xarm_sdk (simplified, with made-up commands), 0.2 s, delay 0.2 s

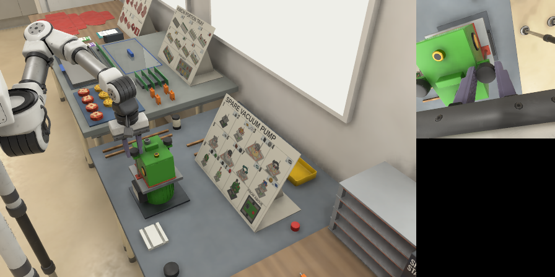R 517 -17 231, 0 0 -100, -100 5 0, 29. Base. Camera 312 -935 953, 36 71 -60, 88 -48 -3
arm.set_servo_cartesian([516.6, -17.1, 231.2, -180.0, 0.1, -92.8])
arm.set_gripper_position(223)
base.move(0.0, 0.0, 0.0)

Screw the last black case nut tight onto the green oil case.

arm.set_servo_cartesian([517.7, -17.5, 231.1, -180.0, 0.1, -138.4])
arm.set_gripper_position(0)
base.move(0.0, 0.1, 0.0)
